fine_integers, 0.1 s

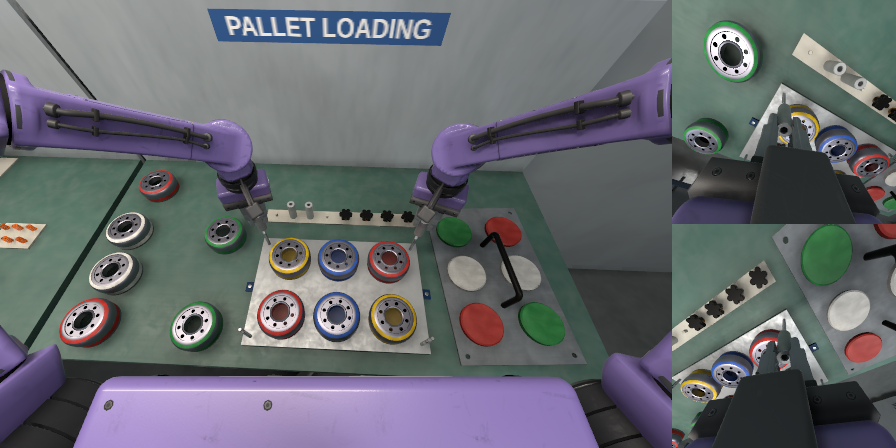R 447 -201 151, 0 0 -100, -38 -92 0, 20. L 459 181 150, 0 0 -100, 30 -95 0, 20. Base. Head 0 57. Camera 120 0 647, 54 0 -84, 0 -100 0
44683,-20127,15091,-30803,6166,33,1953,45857,18129,15015,31045,4761,-6,1950,0,0,0,8,9992

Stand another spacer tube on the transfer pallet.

44695,-20129,13841,-30805,6159,2,896,45867,18140,13662,31041,4757,14,880,-3,-1,-4,8,9986
